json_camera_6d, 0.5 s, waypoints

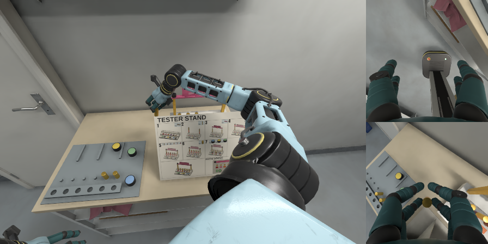R -138 -76 699, -51 42 75, 63 -41 66, 6, tips 19 -13 130, 19 9 129, -19 16 131, -19 -16 131. L -351 380 393, 0 71 70, 64 -54 55, 112, tips 19 66 131, 19 -66 131, -19 -66 131, -19 66 131. Base. Head -50 45. Camera 666, 0 -71 -70
{"right": {"position": [-0.138, -0.076, 0.699], "rotation": [-0.586, -0.809, 0.058, 0.632, -0.411, 0.657], "gripper": 0.006, "thumb": [0.019, -0.013, 0.130], "index": [0.019, 0.009, 0.129], "middle": [-0.019, 0.016, 0.131], "ring": [-0.019, -0.016, 0.131]}, "left": {"position": [-0.351, 0.380, 0.393], "rotation": [-0.771, -0.447, 0.454, 0.637, -0.542, 0.548], "gripper": 0.112, "thumb": [0.019, 0.066, 0.131], "index": [0.019, -0.066, 0.131], "middle": [-0.019, -0.066, 0.131], "ring": [-0.019, 0.066, 0.131]}, "base": [0.000, 0.000, 0.000], "head": [-0.880, 0.778]}

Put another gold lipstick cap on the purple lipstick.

{"right": {"position": [0.063, -0.074, 0.775], "rotation": [-0.342, -0.916, 0.211, 0.883, -0.237, 0.405], "gripper": 0.005, "thumb": [0.019, -0.012, 0.130], "index": [0.019, 0.009, 0.129], "middle": [-0.019, 0.010, 0.129], "ring": [-0.019, -0.009, 0.129]}, "left": {"position": [-0.350, 0.380, 0.393], "rotation": [-0.770, -0.449, 0.453, 0.638, -0.541, 0.549], "gripper": 0.112, "thumb": [0.019, 0.066, 0.131], "index": [0.019, -0.066, 0.131], "middle": [-0.019, -0.066, 0.131], "ring": [-0.019, 0.066, 0.131]}, "base": [0.000, 0.000, 0.000], "head": [-0.880, 0.778]}
